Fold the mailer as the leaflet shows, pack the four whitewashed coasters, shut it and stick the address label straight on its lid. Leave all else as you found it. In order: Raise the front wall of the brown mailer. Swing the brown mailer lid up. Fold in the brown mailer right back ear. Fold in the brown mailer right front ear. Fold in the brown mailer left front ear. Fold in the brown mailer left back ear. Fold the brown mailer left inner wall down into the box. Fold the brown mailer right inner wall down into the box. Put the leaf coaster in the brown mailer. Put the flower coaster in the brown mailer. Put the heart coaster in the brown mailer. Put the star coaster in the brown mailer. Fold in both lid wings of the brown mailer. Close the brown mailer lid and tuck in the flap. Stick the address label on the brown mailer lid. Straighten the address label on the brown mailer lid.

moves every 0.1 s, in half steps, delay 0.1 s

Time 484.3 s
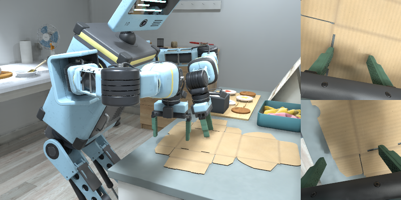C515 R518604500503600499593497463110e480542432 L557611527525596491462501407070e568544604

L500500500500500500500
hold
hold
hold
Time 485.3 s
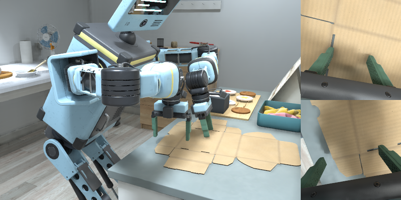C515 R518604500503600499593497463110e480542432 L557611526525596491462501407070e568544604

hold
hold
R500510500
R501520503 L497514501
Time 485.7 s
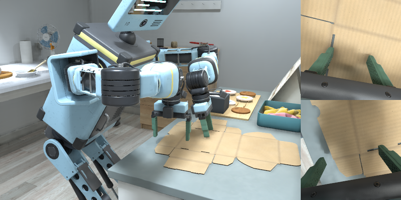C515 R518605500503600499593497462110e480542432 L557611526524597491462501407070e568544604

R501522503
R500518500
R500510500
L497512501
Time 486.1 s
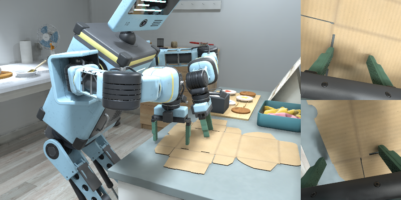C515 R518609500503600499593497462110e480545432 L557611526524597491462501407070e568544604

hold
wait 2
R503504499
hold
R502504501
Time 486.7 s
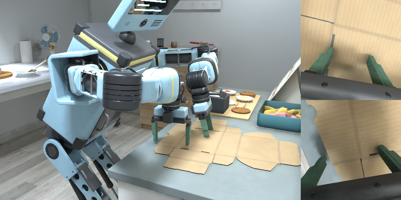C515 R518609500503600499593497463110e481545432 L557611526524597491462501407070e568544604

R501504503
R502506501
R503506499
R501506498
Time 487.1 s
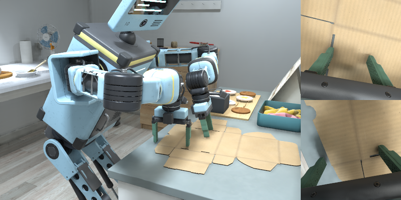C515 R518610501503600499593497463110e481545433 L557611526524597491462501407070e568544604

R500506500
R501506498
R501504498
R500504500
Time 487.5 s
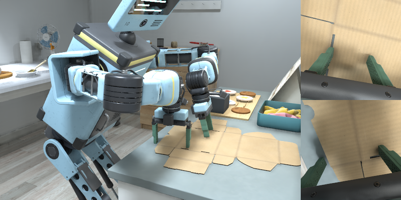C515 R518611500503600499593497463110e481546433 L557611526524597491462501407070e568544604

R500500500
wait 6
R503500499
hold
R503500499
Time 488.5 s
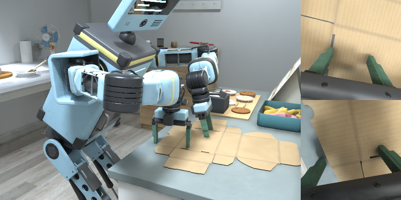C515 R518611500503600499593497462110e481546433 L557611526524597491462501407070e568544604

R504500500
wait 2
R501500498
hold
R503500497
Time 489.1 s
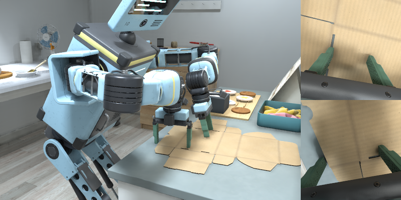C515 R519611500503600499593497463110e481546433 L557611526524597491462501407070e568544604

hold
R503498499
R503498499
R504500500
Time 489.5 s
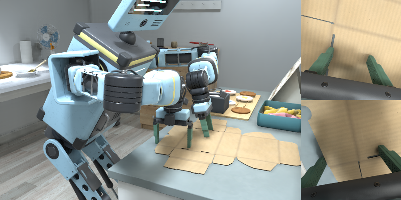C515 R520611500503600499593497462110e481546433 L557611526524597491462501407070e568544604

hold
R504502500
R505500498
R500500500
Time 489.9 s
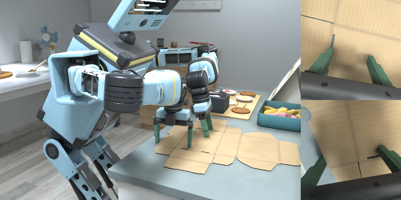C515 R520611500503600500593497463110e481546433 L557611526524597491463501407070e568544604

R500500500
hold
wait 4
R503502499
hold
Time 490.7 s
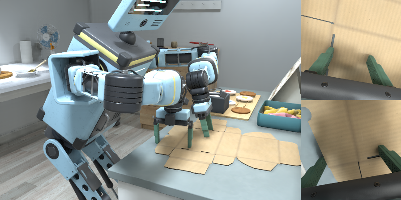C515 R520611500503600499593497463110e481546433 L557611526524597491463501407070e568544604

R503500497 L497514501
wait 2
R504498500
R504496500
R505494498
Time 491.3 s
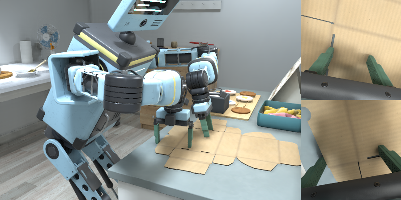C515 R520611500503600500593497463110e481546433 L557611526524597491463501407070e568545604

R503494497
R501494498
R503494499
R504494500
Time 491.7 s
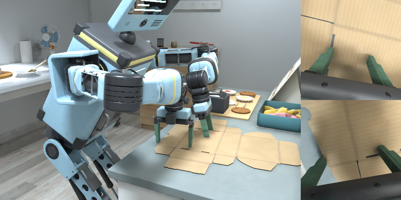C515 R520609500503600499593497463110e481545433 L557611526524597491463501407070e568545604

R504494500
R503494499
R503494497
R505494498
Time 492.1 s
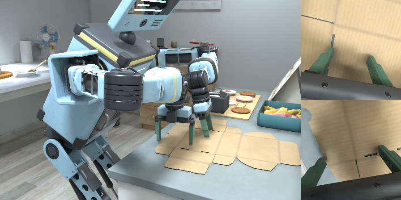C515 R521608500503600499593497463110e481545433 L557611526524597491463501407070e568545604

R505494498
R505492498
R505492498
R505494498
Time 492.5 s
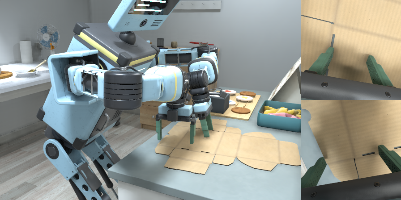C515 R522606499503600499593497462110e481544433 L557611526524597491463501407070e568545604

R505494498
R505494498
R505494498
R505494498
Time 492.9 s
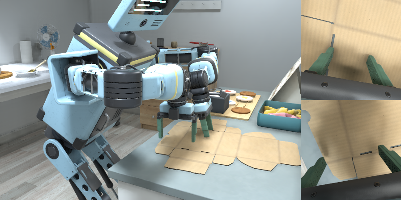C515 R523605499503600499593497463110e481543433 L557611526524597491463501407070e568545604

R505494498
R505496498
R504498500
hold
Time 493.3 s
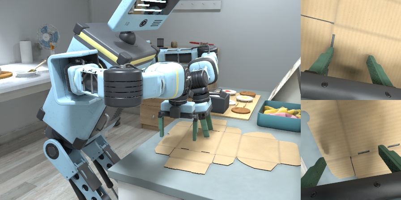C515 R524604498503600499593497462110e481543433 L557611526524597491463501407070e568545604

hold
R501500498
hold
L497518501
hold
L497520501
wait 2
R492508505
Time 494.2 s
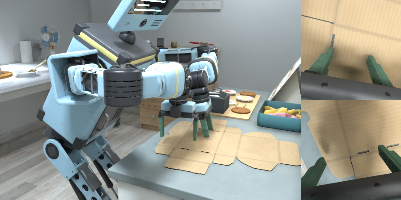C515 R524603498503600499593497463110e481543433 L557611526524597491463501407070e568545604

R483514511 L497522501
R480516512499502502500
R482514512
R489514506
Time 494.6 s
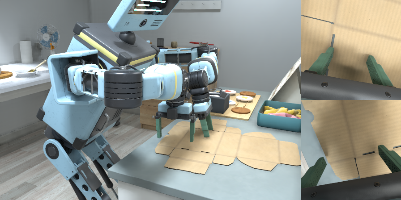C515 R520606501502600499592497462110e482544433 L557611526525596491463501407070e568545604

R497514501
R501512498
R501512498
hold
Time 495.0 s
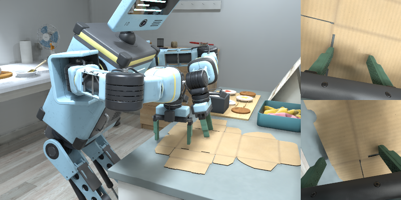C515 R519609501502600499592497462110e482546433 L557611526525597491463501407070e568545604

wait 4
R503502499
hold
hold
R503500499
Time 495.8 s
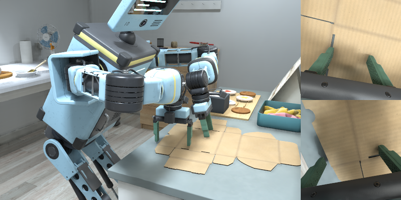C515 R519609501502600499592497462110e482546433 L557611526525597491463501407070e568545604

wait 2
R500504500
R502506501
R502506501
R500506500
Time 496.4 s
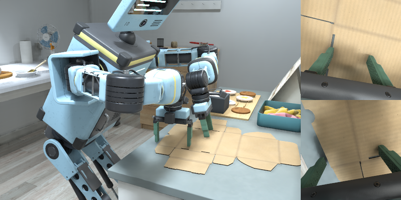C515 R519610501502600499592497462110e482546433 L557611526525597491463501407070e568545604

R500506500502498501500
R500506500
R501506498
R501506498
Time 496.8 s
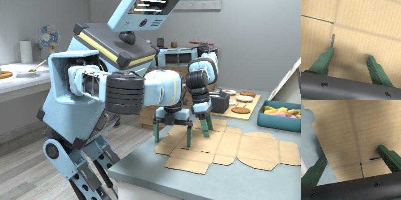C515 R519611501502600500593498463110e482547433 L557611526525597491463501407070e568545604

R501506498
R503500499
hold
hold
R500502500
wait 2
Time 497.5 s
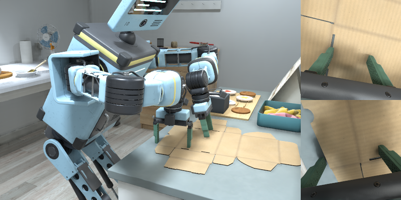C515 R519611501502600500593498462110e482547433 L557611526525597491463501407070e568545604

hold
R502502501
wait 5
R503502499
R505502498
R508502497
R510502495
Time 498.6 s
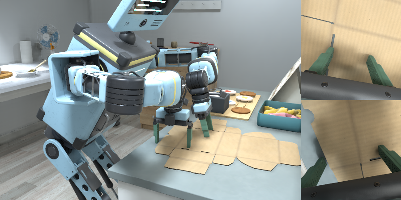C515 R520611501502600500593498463110e482547433 L557611526525596491463501407070e568545604

hold
hold
R505502498 L497520501501502503500
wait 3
R508502497
hold
R505502498
